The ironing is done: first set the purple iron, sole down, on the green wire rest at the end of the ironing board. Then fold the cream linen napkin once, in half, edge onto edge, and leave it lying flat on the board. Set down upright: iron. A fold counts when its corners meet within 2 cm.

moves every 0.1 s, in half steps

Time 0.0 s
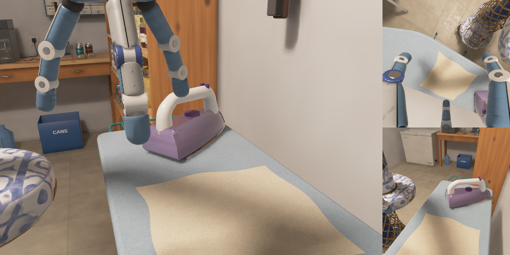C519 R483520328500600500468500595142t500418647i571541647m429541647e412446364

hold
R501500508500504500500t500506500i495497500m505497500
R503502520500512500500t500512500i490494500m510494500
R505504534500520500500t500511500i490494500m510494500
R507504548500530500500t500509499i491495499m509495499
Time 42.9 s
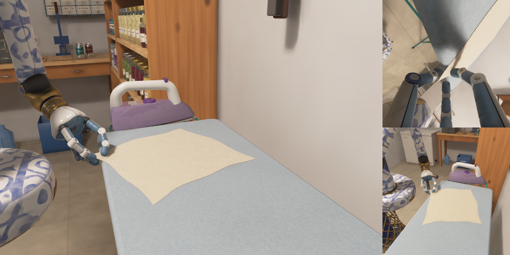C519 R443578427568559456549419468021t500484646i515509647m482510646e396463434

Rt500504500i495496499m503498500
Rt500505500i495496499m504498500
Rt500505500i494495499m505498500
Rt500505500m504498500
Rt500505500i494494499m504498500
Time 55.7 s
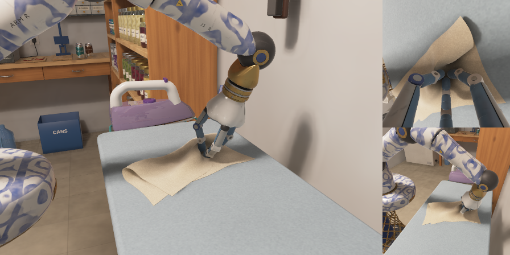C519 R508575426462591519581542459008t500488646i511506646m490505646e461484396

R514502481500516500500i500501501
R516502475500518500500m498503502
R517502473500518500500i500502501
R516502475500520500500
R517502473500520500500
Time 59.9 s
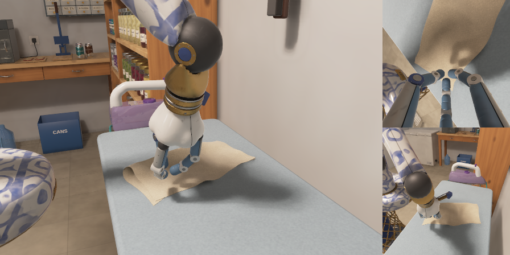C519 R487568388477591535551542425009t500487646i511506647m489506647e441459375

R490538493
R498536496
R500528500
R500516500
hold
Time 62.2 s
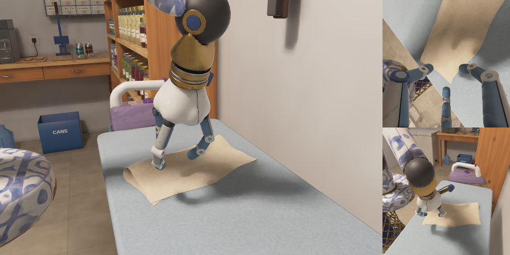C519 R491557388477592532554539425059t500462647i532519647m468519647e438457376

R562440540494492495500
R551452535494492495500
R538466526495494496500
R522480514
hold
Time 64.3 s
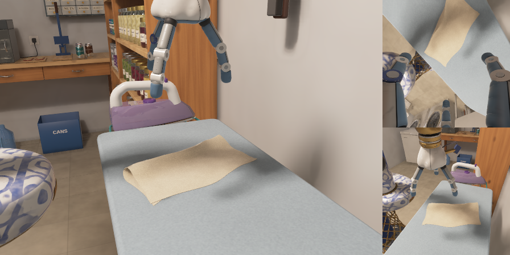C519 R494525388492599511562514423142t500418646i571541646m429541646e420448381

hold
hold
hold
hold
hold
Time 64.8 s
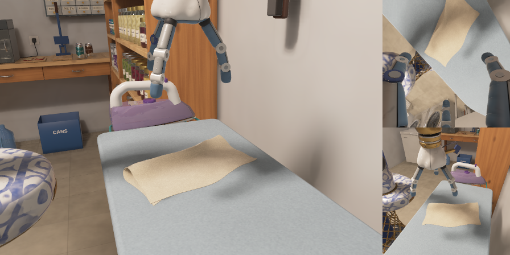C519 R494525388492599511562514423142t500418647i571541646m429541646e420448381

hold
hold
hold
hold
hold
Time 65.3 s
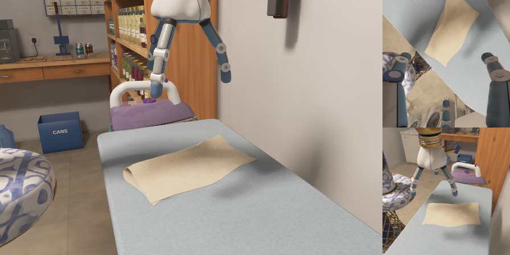C519 R494525388492599511562514423142t500418647i571541646m429541646e420448381

done
